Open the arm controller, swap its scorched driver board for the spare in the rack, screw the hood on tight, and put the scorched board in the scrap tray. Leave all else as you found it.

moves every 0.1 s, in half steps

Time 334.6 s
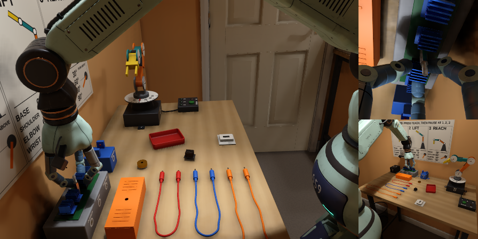C526 R442586364497599512405493530020t500483646i516510646m484509646e521485366

Rt500503499i497497498m505497498
Rt500502499
Rm504498498
Rm505498498
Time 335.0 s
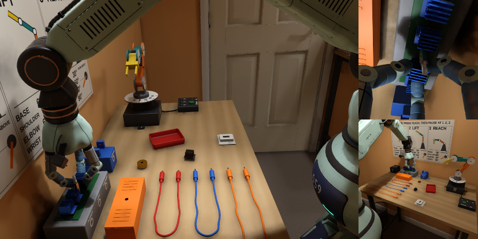C526 R442586364496599510405493530019t500483646i516509646m484508646e521484367

Rt500502499
Rm506499498
hold
Ri496498498
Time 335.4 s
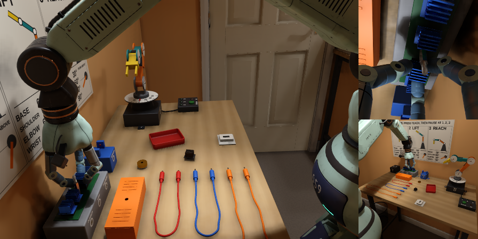C526 R442586364496599510405493530019t500484645i516509646m484509646e521484367

hold
R500500500498498498500
R500500502499494496500
R500502502498494498500m504498499
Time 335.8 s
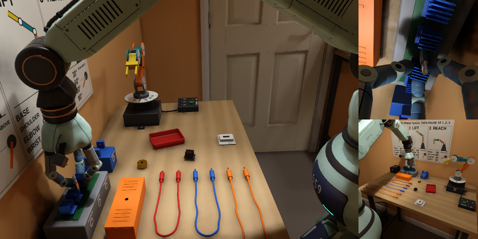C526 R442586364498600509404495528017t500484645i515509645m486508646e521485367

R500502500498494498500i497498499
Rm502498499
R500502500498496498500
hold
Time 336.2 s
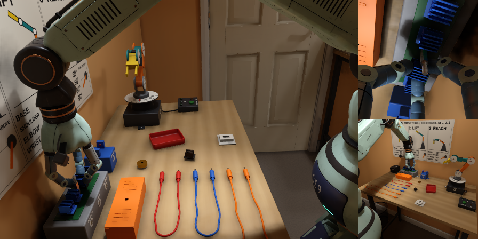C526 R442586364499600508403497524017t500484645i515509645m486507646e520486367

Ri498497499
Rm503499499
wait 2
R500500500
R500500502t500502500
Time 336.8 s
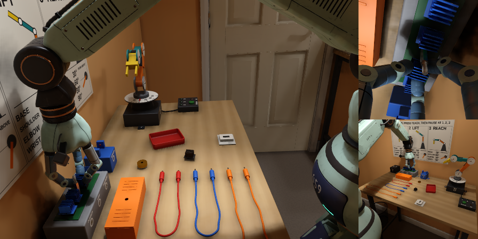C526 R442586364499600508403497524017t500484645i515509646m486507646e520486367

R499498504498498500500
R499498504496494499500
R501498504496492499500
R502500502496494499500
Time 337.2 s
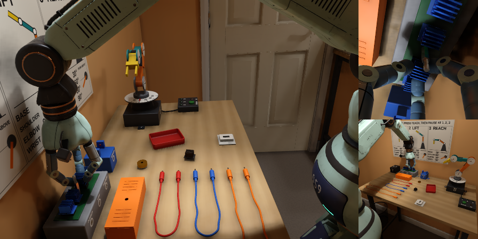C526 R442586365499600506402498520016t500485646i515508646m486508646e520486368

R500500502496494499500i496498499m504498499
R500500502498494498500
Rm504498498
hold
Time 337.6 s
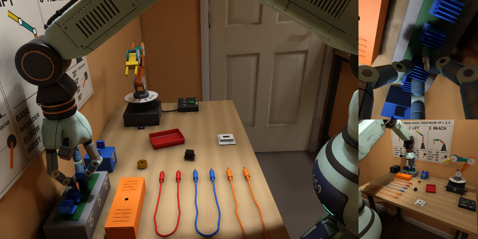C526 R442586365500600505402499517016t500485646i515508646m486507646e520486369

hold
hold
hold
R502500500498498502500
R502498502496498501500
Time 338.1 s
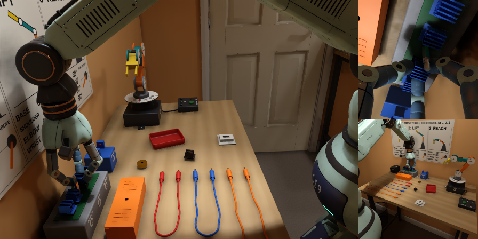C526 R442586365500600504401499517016t500485646i515508646m486507646e520486369

R502498502494496501500
R502498502494494501500
R502500502494496501500
R502500500494496501500i497497498
